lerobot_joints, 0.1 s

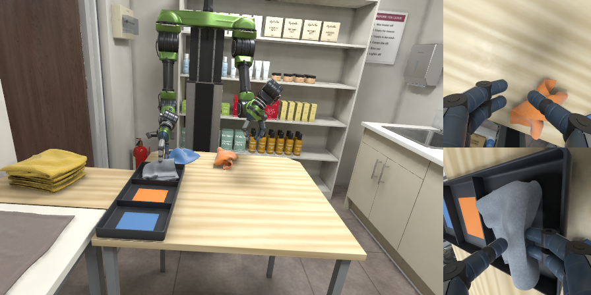R joints -11 5 94 -25 -26 -154, 673 -143 65, 57 0 -82, -82 0 -57, 22, tips 0 -21 144, 12 18 146, -12 18 146. L joints 13 24 100 43 -111 118, 585 262 172, 0 0 -100, 34 -94 -1, 25, tips 0 21 145, 12 -20 147, -12 -20 147. Torso joints 646. Base. Camera 1749 75 534, -94 4 -34, 1 100 8
{"right_j1.pos": -10.9, "right_j2.pos": 4.5, "right_j3.pos": 93.7, "right_j4.pos": -25.3, "right_j5.pos": -25.6, "right_j6.pos": -154.0, "right_grip.pos": 17, "right_thumb_x.pos": 0.0, "right_thumb_y.pos": -20.5, "right_thumb_z.pos": 144.3, "right_index_x.pos": 11.5, "right_index_y.pos": 18.4, "right_index_z.pos": 146.1, "right_middle_x.pos": -11.5, "right_middle_y.pos": 18.2, "right_middle_z.pos": 146.0, "left_j1.pos": 12.5, "left_j2.pos": 23.6, "left_j3.pos": 100.1, "left_j4.pos": 42.7, "left_j5.pos": -110.9, "left_j6.pos": 117.8, "left_grip.pos": 20, "left_thumb_x.pos": 0.0, "left_thumb_y.pos": 21.5, "left_thumb_z.pos": 145.3, "left_index_x.pos": 11.5, "left_index_y.pos": -20.4, "left_index_z.pos": 146.6, "left_middle_x.pos": -11.5, "left_middle_y.pos": -20.3, "left_middle_z.pos": 146.8, "t1.pos": 645.7, "forward.pos": 0.0, "left.pos": 0.0, "turn_left.pos": 0.0}

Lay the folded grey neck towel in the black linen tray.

{"right_j1.pos": -10.8, "right_j2.pos": 4.6, "right_j3.pos": 94.5, "right_j4.pos": -24.5, "right_j5.pos": -26.3, "right_j6.pos": -154.9, "right_grip.pos": 35, "right_thumb_x.pos": 0.0, "right_thumb_y.pos": -31.0, "right_thumb_z.pos": 145.6, "right_index_x.pos": 11.5, "right_index_y.pos": 29.4, "right_index_z.pos": 146.2, "right_middle_x.pos": -11.5, "right_middle_y.pos": 30.4, "right_middle_z.pos": 146.3, "left_j1.pos": 12.5, "left_j2.pos": 23.6, "left_j3.pos": 100.1, "left_j4.pos": 42.7, "left_j5.pos": -110.9, "left_j6.pos": 117.8, "left_grip.pos": 20, "left_thumb_x.pos": 0.0, "left_thumb_y.pos": 21.9, "left_thumb_z.pos": 145.1, "left_index_x.pos": 11.5, "left_index_y.pos": -20.1, "left_index_z.pos": 146.4, "left_middle_x.pos": -11.5, "left_middle_y.pos": -20.2, "left_middle_z.pos": 146.8, "t1.pos": 645.7, "forward.pos": 0.0, "left.pos": 0.1, "turn_left.pos": 0.0}
